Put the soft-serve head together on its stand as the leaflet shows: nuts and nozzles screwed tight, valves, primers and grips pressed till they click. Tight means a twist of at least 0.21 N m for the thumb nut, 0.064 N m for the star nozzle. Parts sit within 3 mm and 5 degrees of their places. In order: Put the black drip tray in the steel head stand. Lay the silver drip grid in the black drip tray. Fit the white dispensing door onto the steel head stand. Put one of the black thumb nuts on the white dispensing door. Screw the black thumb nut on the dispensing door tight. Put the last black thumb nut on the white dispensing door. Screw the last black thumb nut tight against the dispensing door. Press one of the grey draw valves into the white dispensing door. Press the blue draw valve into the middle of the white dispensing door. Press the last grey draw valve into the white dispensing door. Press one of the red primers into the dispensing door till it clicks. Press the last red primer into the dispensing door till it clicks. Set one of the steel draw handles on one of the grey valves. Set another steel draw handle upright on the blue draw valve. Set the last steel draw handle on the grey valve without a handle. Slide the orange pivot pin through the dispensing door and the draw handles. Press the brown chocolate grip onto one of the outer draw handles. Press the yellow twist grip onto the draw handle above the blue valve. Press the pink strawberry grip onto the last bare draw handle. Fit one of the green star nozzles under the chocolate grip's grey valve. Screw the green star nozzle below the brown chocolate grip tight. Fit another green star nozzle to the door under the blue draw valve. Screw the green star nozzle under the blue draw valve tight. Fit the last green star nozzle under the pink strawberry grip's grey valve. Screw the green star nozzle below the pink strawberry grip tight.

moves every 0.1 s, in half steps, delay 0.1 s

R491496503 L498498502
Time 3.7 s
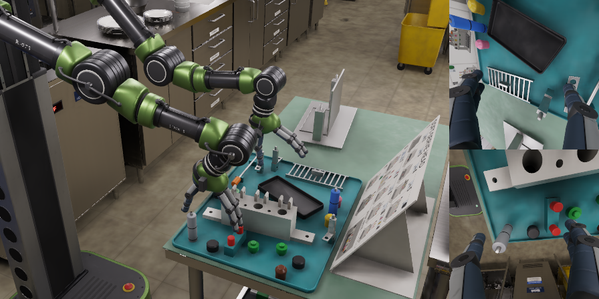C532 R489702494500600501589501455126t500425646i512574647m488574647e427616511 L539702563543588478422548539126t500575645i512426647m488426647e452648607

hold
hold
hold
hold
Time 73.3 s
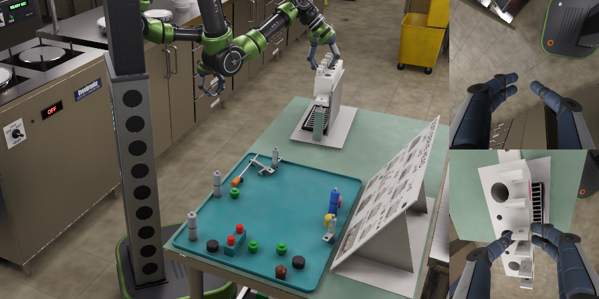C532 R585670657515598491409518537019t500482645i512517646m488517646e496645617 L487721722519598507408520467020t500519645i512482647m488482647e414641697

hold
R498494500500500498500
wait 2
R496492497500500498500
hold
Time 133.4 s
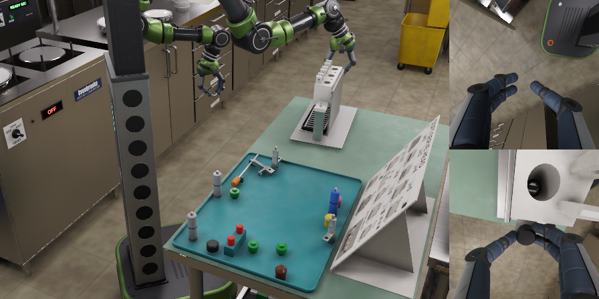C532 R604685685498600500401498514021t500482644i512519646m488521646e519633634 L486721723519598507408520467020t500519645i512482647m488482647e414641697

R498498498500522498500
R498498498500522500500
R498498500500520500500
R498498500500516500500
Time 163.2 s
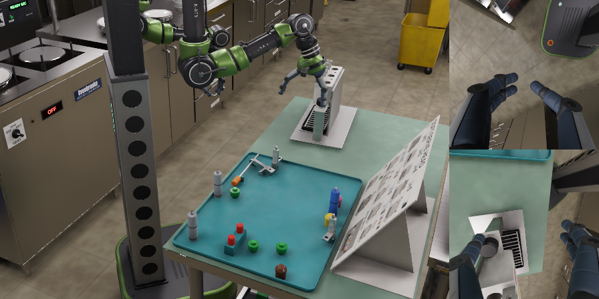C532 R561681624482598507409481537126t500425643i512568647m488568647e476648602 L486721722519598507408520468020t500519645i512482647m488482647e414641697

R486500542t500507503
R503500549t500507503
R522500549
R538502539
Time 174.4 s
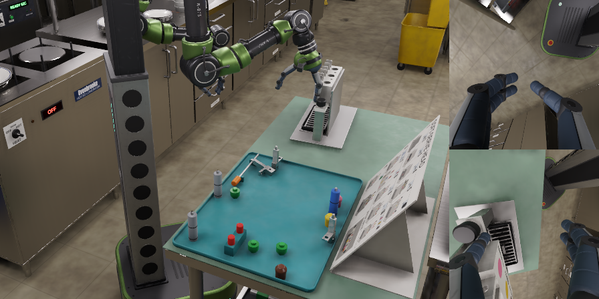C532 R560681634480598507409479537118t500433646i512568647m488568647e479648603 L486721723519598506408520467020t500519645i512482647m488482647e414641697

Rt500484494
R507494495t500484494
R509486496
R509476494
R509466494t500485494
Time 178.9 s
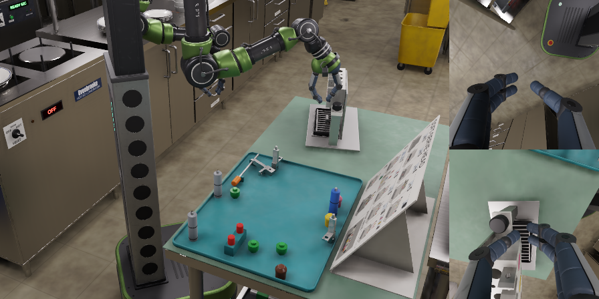C532 R579681620505600496401505511010t500485645i512512647m488512647e479648603 L486721722519598507408520467020t500519645i512482647m488482647e414641697

Rt500504500i500495500m500495500
Rt500504500i500495500m500494500
Rt500504500i500495500
Rt500504500i500497500
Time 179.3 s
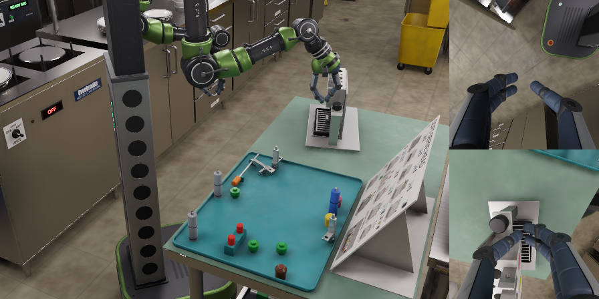C532 R579681620505600496401505511000t500490645i512506647m488507647e479648603 L486721722519598507408520467020t500519645i512482647m488482647e414641697

hold
Rt500504498i500496498m500495498
R498498500500506500500t500511494i500490495m500490495
R498498500500512498500t500518490i500485492m500485492
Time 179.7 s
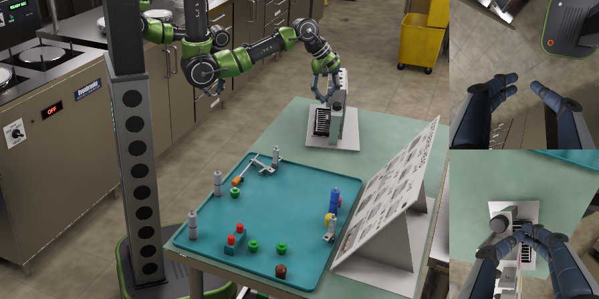C532 R579681620505600496401505511000t500494645i512503646m488503646e479648603 L486721722519598507408520467020t500519645i512482647m488482647e414641697

R498498500500518498500t500519489i500484492m500485492
R498498498500522498500t500517490
R498498498502522500500i500486493
R496500497502522500500t500515491
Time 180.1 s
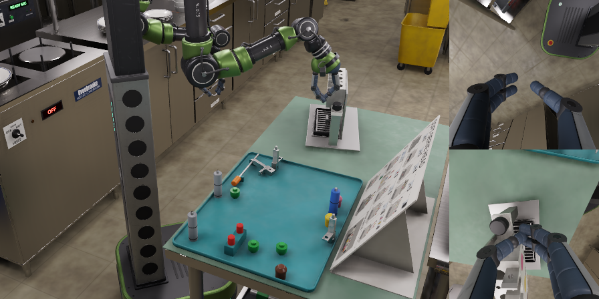C532 R579681620505600496402506521000t500497643i512501645m488501645e479648603 L486721722519598507408520467020t500519645i512482647m488482647e414641697

R494500497502522500500
R494500499500522498500
R496498499500522498500
R496498499500522498500
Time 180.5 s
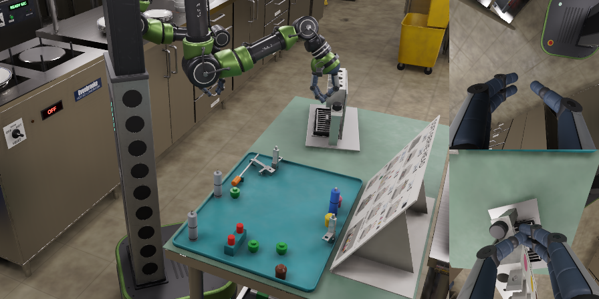C532 R579681620505600496406506534000t500497643i512501645m488501645e480648603 L486721722519598507408520467020t500519645i512482647m488482647e414641697

R496498499500522500500
R496498499500522500500
R496498499500522500500
R496498499502522498500
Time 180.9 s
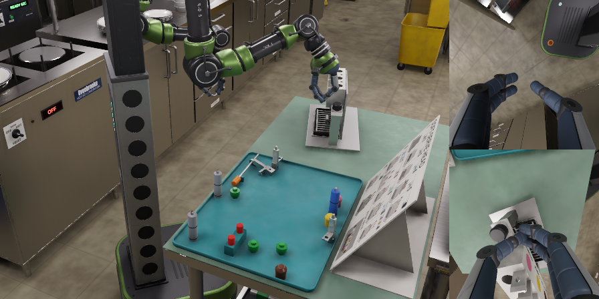C532 R579681620505600496411506546000t500497643i512501645m488501645e481648604 L486721722519598507408520467020t500519645i512482647m488482647e414641697

R496498499502522498500
R496498499500522498500
R496500499500522500500
R496500499500522500500
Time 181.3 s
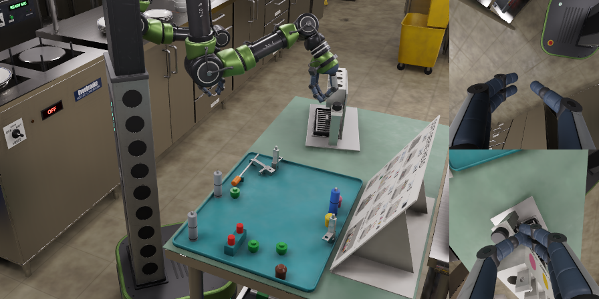C532 R578681620505600496418506557000t500497643i512501645m488501645e482648604 L486721722519598507408520467020t500519645i512482647m488482647e414641697

R496500499500516500500
R498498500500510500500
hold
R498498500
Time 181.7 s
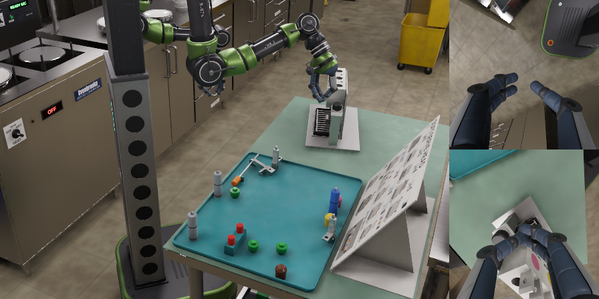C532 R578681620504600496424506564000t500497643i512501645m488501645e483648605 L486721722519598507408520467020t500519645i512482647m488482647e414641697

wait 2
Rt500513493i500489494m500488494
Rt500500498i500502498m500501498
Rt500484502i500519501m500516501
Rt500478503i500525502m500522502
Ri500522502
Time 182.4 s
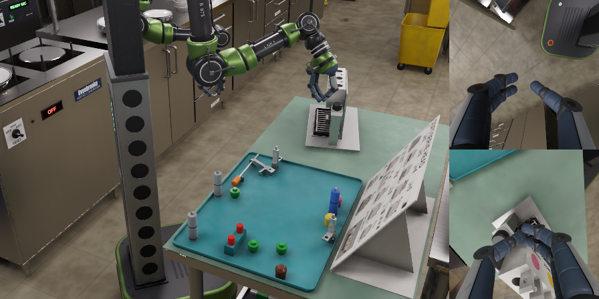C532 R578681620504600496424506564001t500490643i512509645m488508645e483648605 L486721722519598507408520467020t500519645i512482647m488482647e414641697

Rt500484501i500515501m500517501
hold
Rt500495500
hold
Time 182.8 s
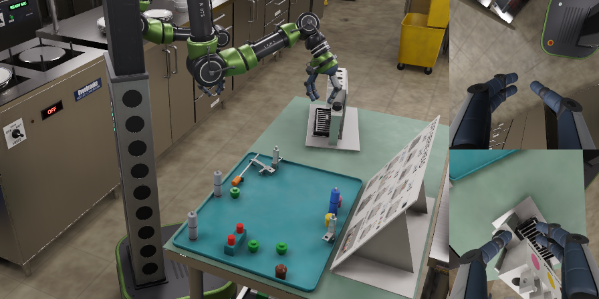C532 R578681620504600496424506564040t500471645i512528647m488527647e483648605 L486721722519598507408520467020t500519645i512482647m488482647e414641697

hold
R498500500500494500500
R498504502502482502500
R497508504501470504500
R497510504503462505500
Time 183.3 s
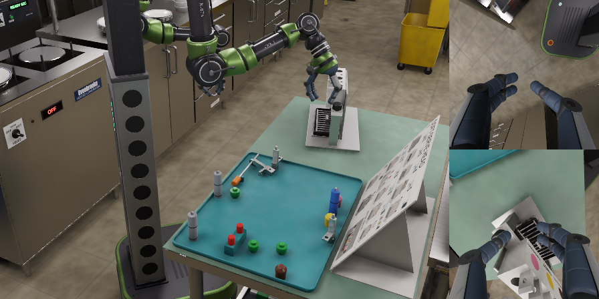C532 R578681620504600496421506562042t500470645i512529647m488529647e483648605 L486721722519598507408520467020t500519645i512482647m488482647e414641697

R499510504503458505500
R499508504503458505500
R499510504503458505500
R501510504503458505500
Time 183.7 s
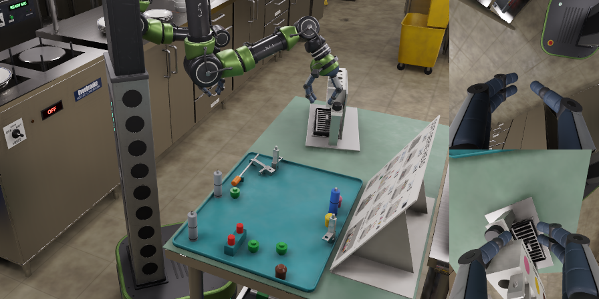C532 R578683621501600498409502542041t500471645i512529647m488529647e481648604 L486721722519598507408520467020t500519645i512482647m488482647e414641697

R501510506503458505500
R501510504501460504500t500498500
R501508504502464502500
hold
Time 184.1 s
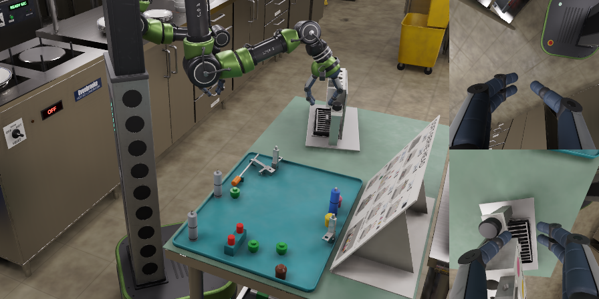C532 R578684622499600500402499518042t500470645i512529647m488529647e480648604 L486721722519598507408520467020t500519645i512482647m488482647e414641697

R498502502502488500500t500501500
R498500500t500501500
hold
hold
